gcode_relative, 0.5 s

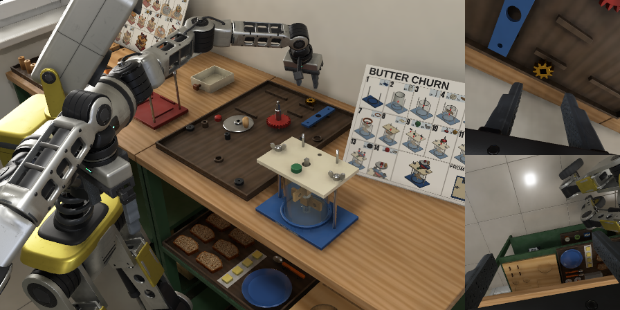R 249 -198 331, 0 0 -100, -91 41 0, 110. L 365 736 113, 4 39 -92, -99 10 0, 46. Base. Camera 756 -806 970, -33 75 -58, 93 35 -7

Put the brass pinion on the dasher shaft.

T2 G91 G1 X3.6 Y19.4 Z-44.1 A-0.1 B0.3 C0.1 S45.7
